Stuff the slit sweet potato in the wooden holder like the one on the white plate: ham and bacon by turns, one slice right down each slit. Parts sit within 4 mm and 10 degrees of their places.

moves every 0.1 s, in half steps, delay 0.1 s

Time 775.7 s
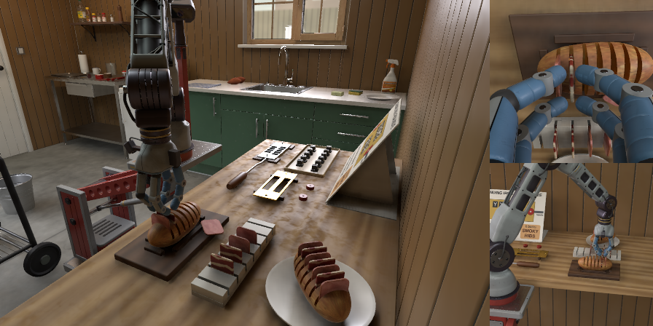C522 R455586394500600500545500589008t518488646i518512646m482512646r482488646e440465468

R500488500
R500490500
hold
hold
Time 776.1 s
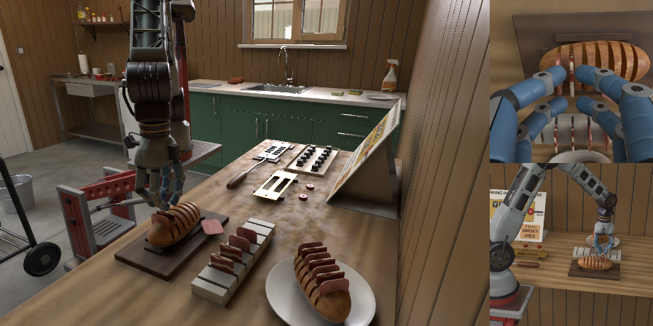C522 R455583394500600500545500589008t518488646i518512646m482512646r482488646e440464469

hold
R508500500
R516500499
R524500497
R530500497
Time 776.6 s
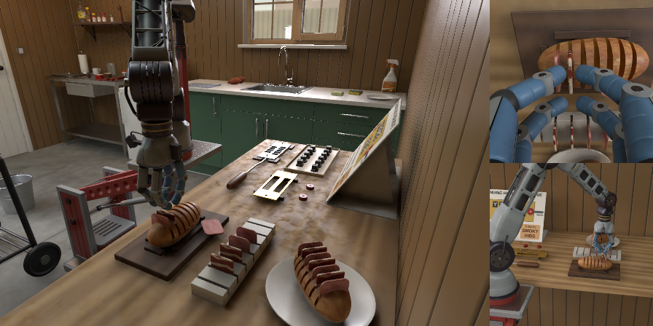C522 R457583394500600500545500589008t518488646i518512646m482512646r482488646e440465469

R544500495
R555498494
R565500493
R573500493
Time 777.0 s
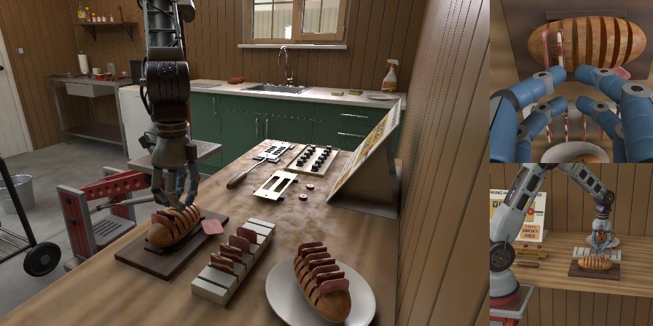C522 R465583393500600500545500589008t518488646i518512646m482512646r482488646e444466468

R580500495
R580496497
R582494497
R582498495
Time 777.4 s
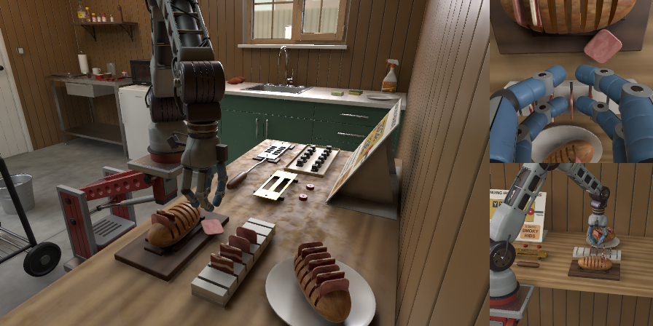C522 R481582392500600500545500589008t518488646i518512646m482512646r482488646e451469466

R579508493
R573520493
R555534494
R533542499
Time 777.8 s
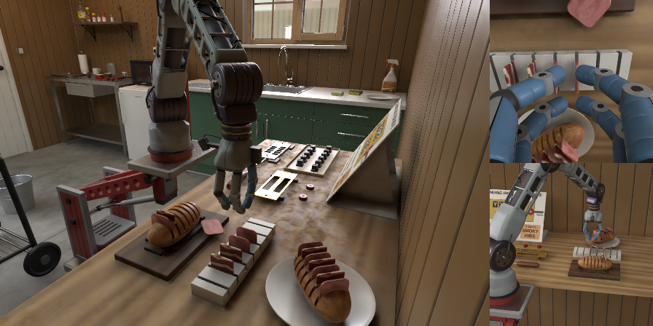C522 R497584391500600500545500589008t518488646i518512646m482512646r482488646e460473463

R513542500
R502536501
R498526501
R500518500
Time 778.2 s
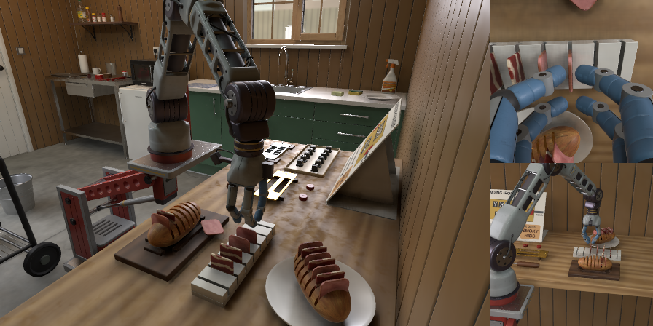C522 R502592391500600500545500589008t518488646i518512646m482512646r482488646e463477460

R500508500
hold
R500500500
hold
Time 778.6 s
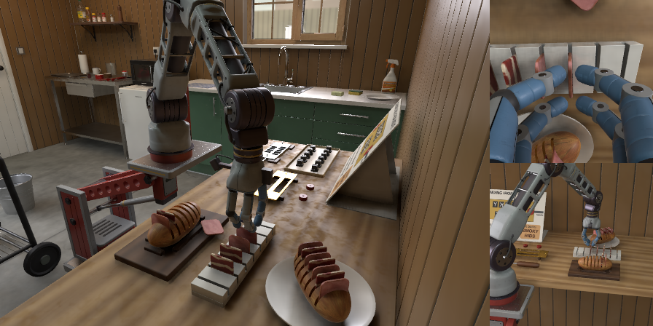C522 R501594391500600500545500589008t518488646i518512646m482512646r482488646e464478459

hold
R498502501
R498504501
R498506501
R499510498
R499514498
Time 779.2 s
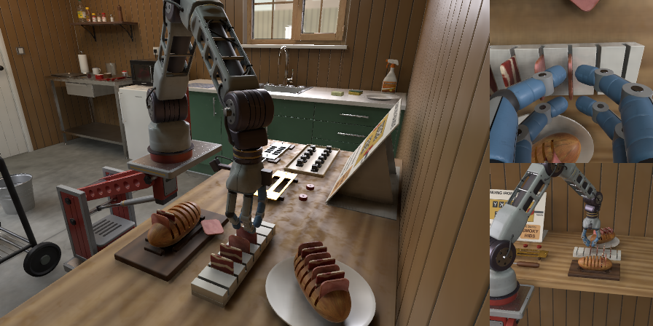C522 R501595391500600500545500589008t518488646i518512646m482512646r482488646e464478459

R498516501
R499514502
R501514502
R501510502
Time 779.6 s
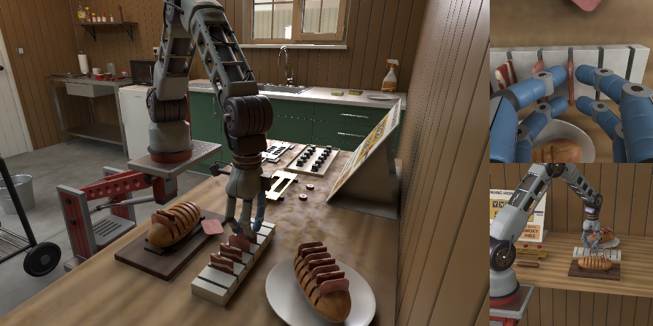C522 R501598391500600500545500589008t518488646i518512646m482512646r482488646e464479458

R501506502
R500502500
R500502500
hold
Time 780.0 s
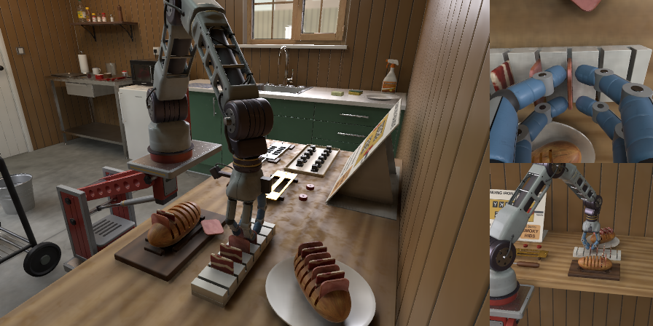C522 R501600391500600500545500589008t518488646i518512646m482512646r482488646e465480457

hold
Rt500503500i500497500m500497500r500502500
Rt500505500i500496500m500496500r500504500
Rm500496500
R500502500t500505500i500496500m500495500r500504500
Rt500501500i500499500m500499500r500501500
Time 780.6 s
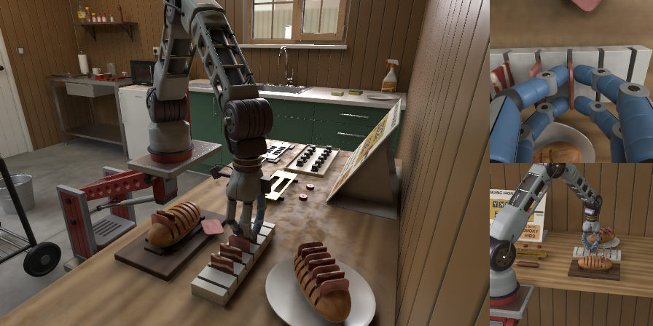C522 R501600391500600500545500589002t518491647i518510647m482509647r482490646e465480457

Rt500504498i500494497m500494497r500505498
Rt500507496i500489495m500490495r500509496
Ri500490495
R500500500i500491496
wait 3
R500498500
R500494500
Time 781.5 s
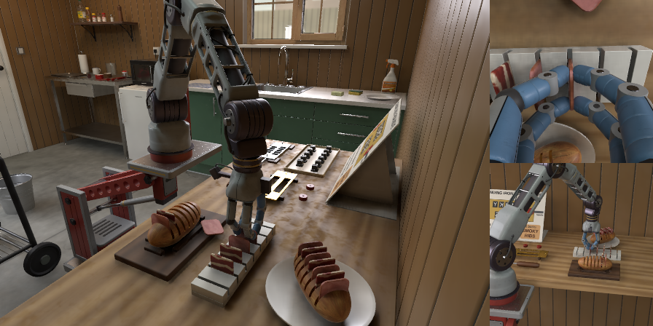C522 R501600391500600500545500589000t518492646i518508646m482508646r482492646e465480457

R500490500
R500486500
R499482498
R499478498
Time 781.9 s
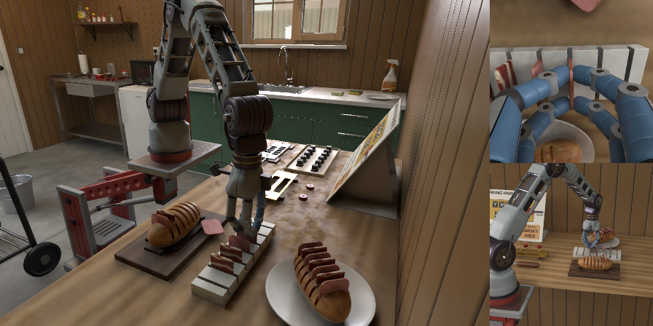C522 R501597391500600500545500589000t518492646i518508646m482508646r482492646e464479458

R499472498
R499466498
R501462498
R500458500
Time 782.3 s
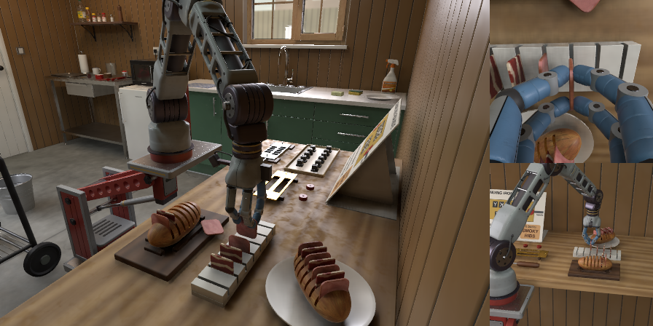C522 R501591391500600500545500589000t518492646i518508646m482508646r482492646e463477460

R497456503
R493454504
R485456505
R476458503
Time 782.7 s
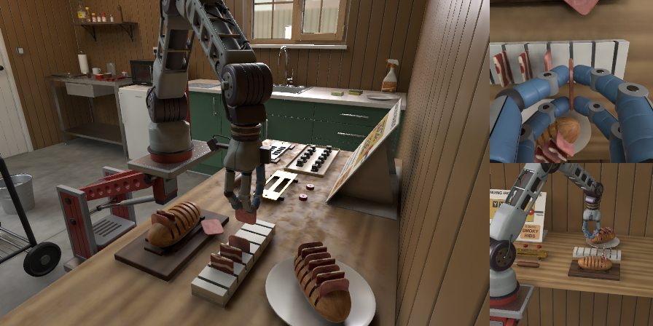C522 R500582391500600500545500589000t518492646i518508646m482508646r482492646e461474463

R464468504
R456480507
R450490508
R452498508
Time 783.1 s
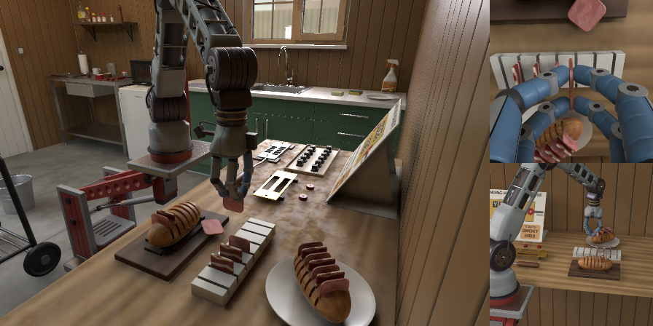C522 R492576393500600500545500589000t518492646i518508646m482508646r482492646e456469467

R450500508
R451500510
R448496509
R450498508
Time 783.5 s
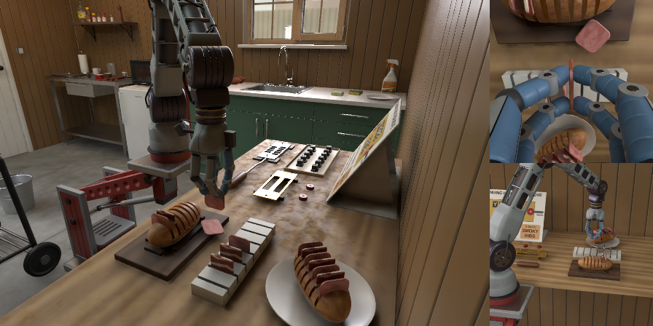C522 R482576394500600500545500589000t518492646i518508646m482508646r482492646e451466470

R450498506
R452500506
R452502506
R452500506
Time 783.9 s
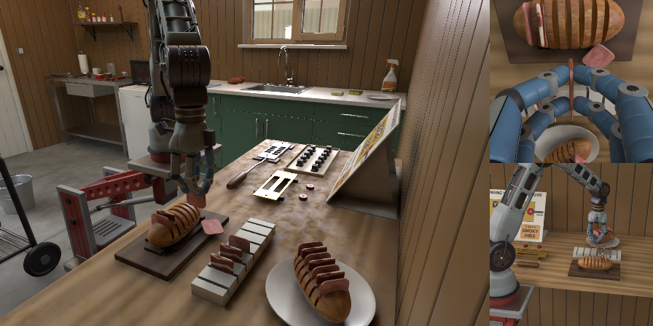C522 R472576396500600500545500589000t518492646i518508646m482508646r482492646e446464472

R452500508
R453500510
R459502508
R464504504
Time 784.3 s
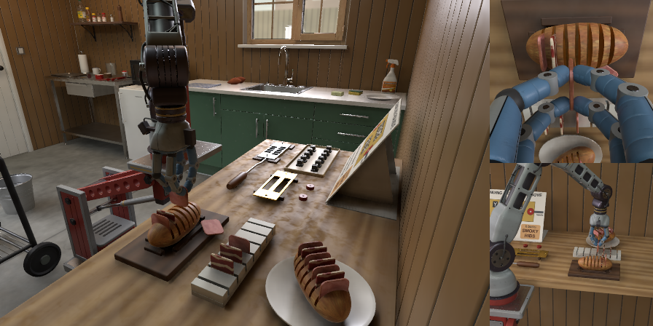C522 R462576398500600500545500589000t518492646i518508646m482508646r482492646e442462474

R476512503
R484518503
R494520502
R498516501
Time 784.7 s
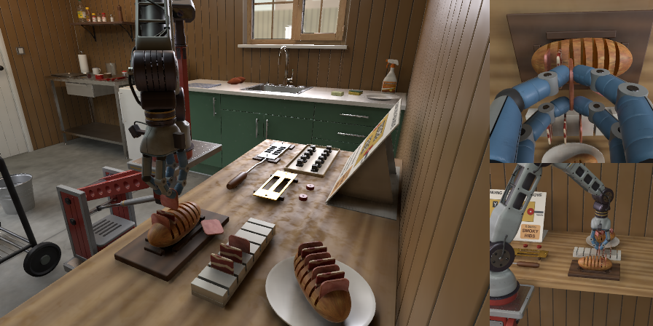C522 R457579398500600500545500589000t518492646i518508646m482508646r482492646e440462474

R500512500r500509496
R500508500
hold
hold
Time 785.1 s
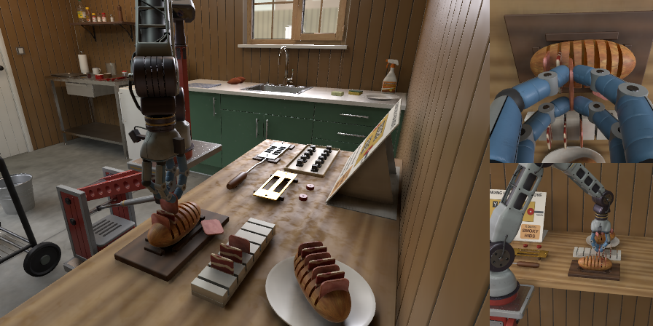C522 R457581398500600500545500589000t518492646i518508646m482508646r482492646e440463473

hold
R499500502
R499502504
R499504502
R500506500
R500506500
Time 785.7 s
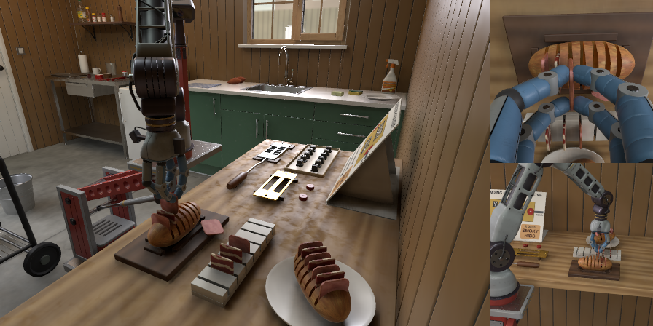C522 R457581399500600500545500589000t518492646i518508646m482508646r482492646e440462473

R500508500
R500510500
R500510500
R500510500
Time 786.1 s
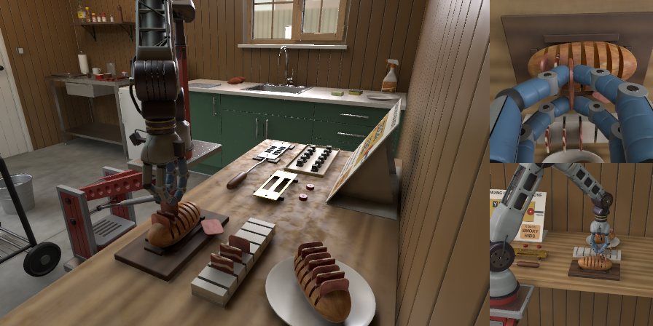C522 R457583399500600500545500589000t518492646i518508646m482508646r482492646e440463472

R500512500
R500512500
R501510498
R501510498
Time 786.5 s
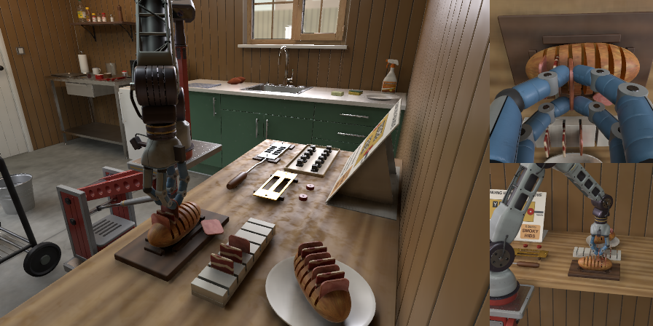C522 R457585399500600500545500589000t518492646i518508646m482508646r482492646e440464471

R500508500
hold
R500502500
hold
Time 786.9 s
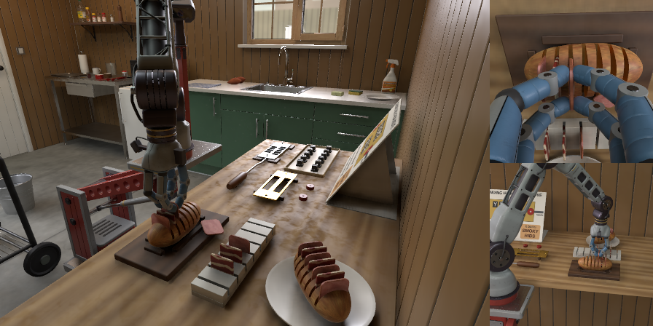C522 R457587398500600500545500589000t518492646i518508646m482508646r482492646e441464470

hold
Rt500505498i500494498m500494498r500507497
Rt500502499i500498499m500498499r500502499
R499498502t500499500i500501500m500501500r500499500
hold
Rt500499500m500501500r500499500
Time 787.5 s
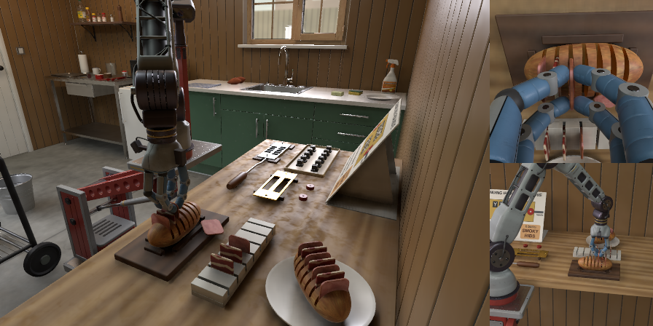C522 R457587398500600500545500589002t518492646i518509646m482509646r482491646e441464470

Rt500499500i500501500r500499500
Rt500498500i500502500m500502500r500498500
hold
Rt500498500
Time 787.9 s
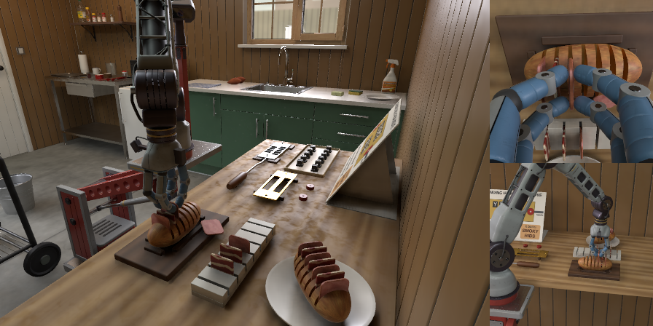C522 R457587399500600500545500589005t518490647i518511646m482510646r482489646e441464470

Rm500501500
Rm500501500
R500498500
R500496500i500501500
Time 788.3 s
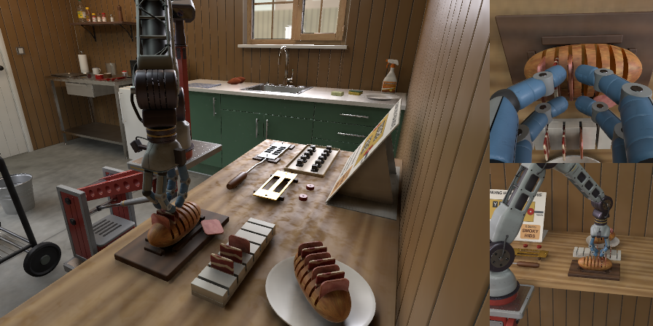C522 R457587399500600500545500589008t518488647i518512646m482512646r482488646e441464470

R500492500r500499500
R500488500
R500486500
R500486500
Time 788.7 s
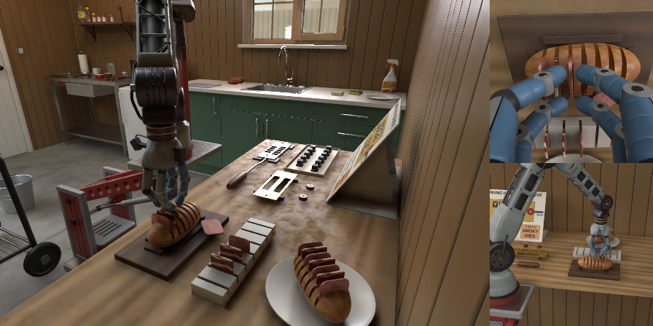C522 R457585399500600500545500589009t518488647i518513646m482512647r482488646e440464471

R500488500
R502492499
hold
hold
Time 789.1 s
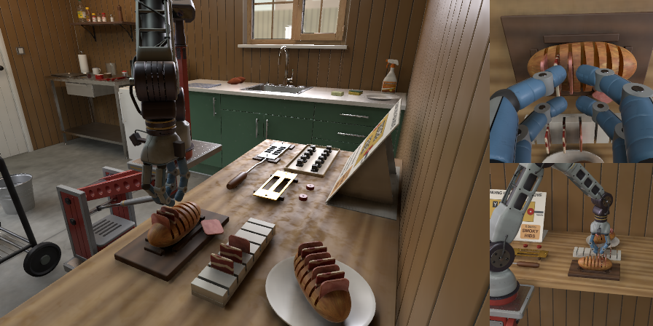C522 R457583399500600500545500589009t518488647i518513646m482512647r482487646e440463472

hold
R503500497
R510500493
R516500485
R522498477
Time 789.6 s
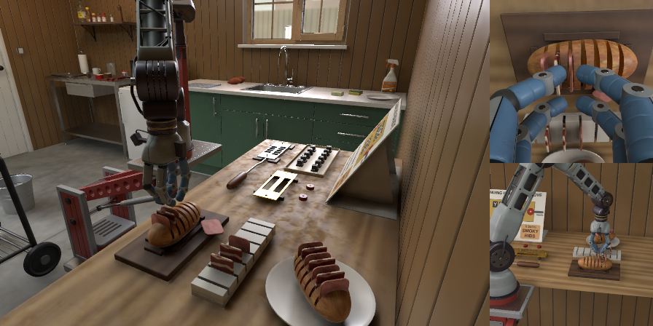C522 R458583398500600500545500589009t518488647i518513646m482512647r482487646e441463471

R530498468
R539498463
R550498456
R556496448
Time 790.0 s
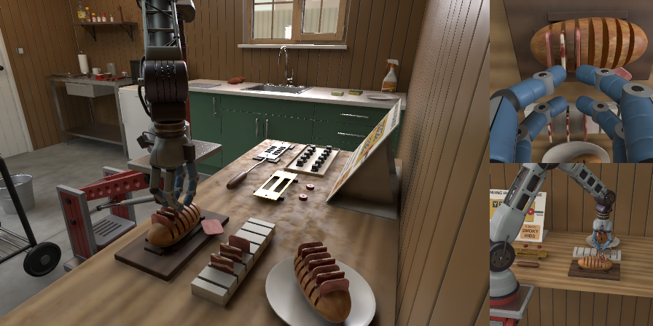C522 R464583392500600500545500589009t518488647i518513646m482512647r482487646e444466467

R556496444
R556498442
R556500442
R556502442
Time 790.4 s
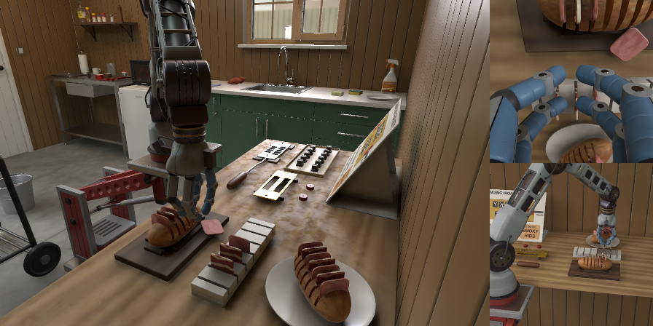C522 R476582381500600500545500589009t518488647i518513646m482512647r482487646e450473459

R551510446
R548520450
R535534465
R520544477
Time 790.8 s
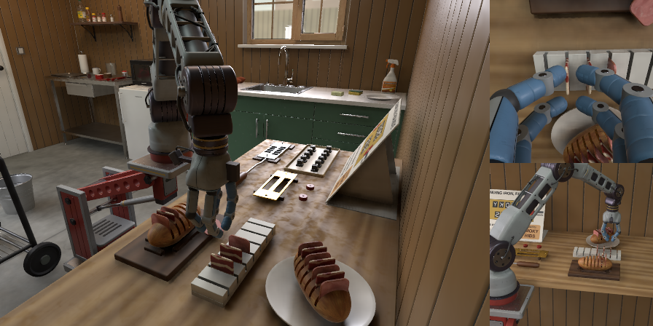C522 R486584370500600500545500589009t518488647i518513646m482512646r482487646e456483450

R508544491
R502540499
R499526502
R501518502
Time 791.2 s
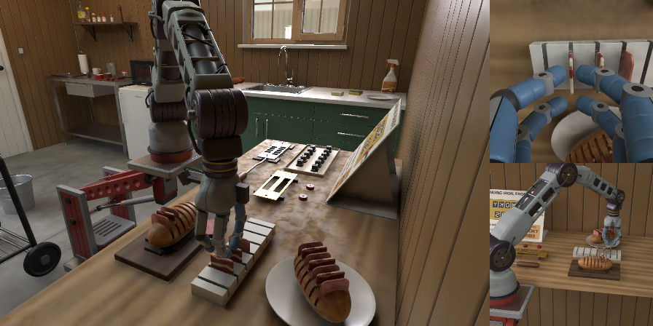C522 R489592367500600500545500589009t518488647i518513646m482512647r482487646e459488446

hold
hold
hold
R498502501
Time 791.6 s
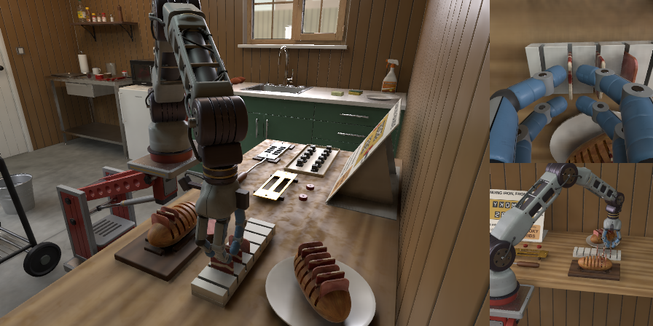C522 R489594367500600500545500589009t518488647i518513646m482512647r482487646e459489446

R498506501
R498508501
R500512500
R498514501
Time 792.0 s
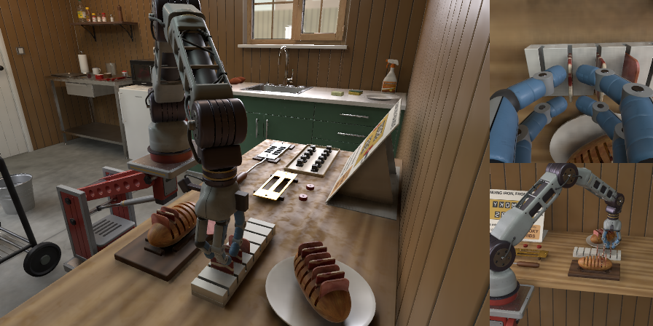C522 R489596367500600500545500589009t518488647i518513646m482512646r482487646e459489445

R498514499
R498512499
R499510498
R500508500
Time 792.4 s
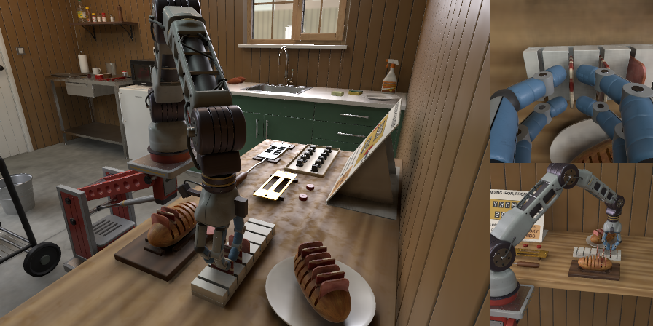C522 R489599367500600500545500589009t518488647i518513646m482512646r482487646e459490444

R500506500
hold
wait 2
Rt500504500i500497500m500497500r500503500
Rt500505500i500495500m500495500r500504500
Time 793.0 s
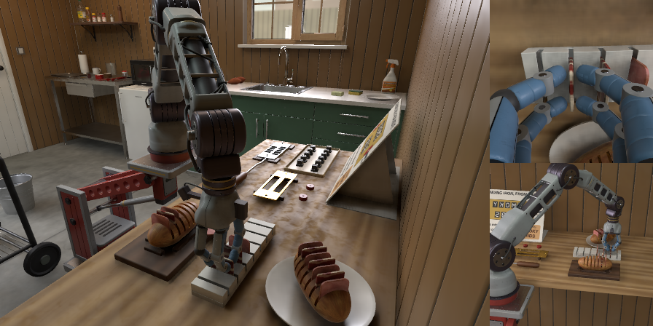C522 R489600367500600500545500589009t518488647i518513646m482512647r482487646e459491444

R500502500t500505500r500504500
Rt500505500i500495500m500495500r500505500
Rt500501500i500499500m500499500r500501500
Rt500504498i500494497m500494497r500505498
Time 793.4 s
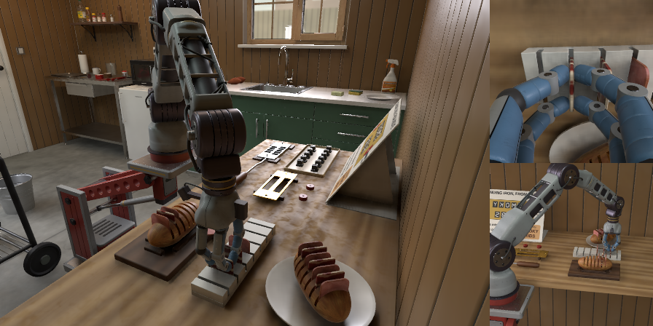C522 R489600367500600500545500589001t518492647i518510647m482509647r482491647e459491444

Rt500507496i500489494m500489494r500510495
Ri500489495
Ri500490496m500491496r500509496
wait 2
R500496500
R500494500
